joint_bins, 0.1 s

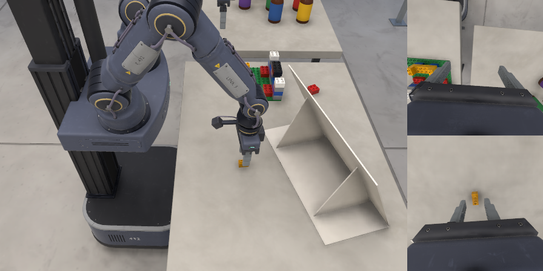R joints -2 35 -13 110 -22 35 3, 431 -256 48, 0 0 -100, -12 99 0, 41. L joints 14 10 -3 114 -24 53 -2, 367 341 163, 0 0 -100, 0 100 0, 110. Torso joints 456. Base. Camera 328 -894 851, -2 67 -75, 100 3 0

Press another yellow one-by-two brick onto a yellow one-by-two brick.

129 132 127 128 127 124 128 80 128 128 128 128 128 128 128 255 128 128 128 128
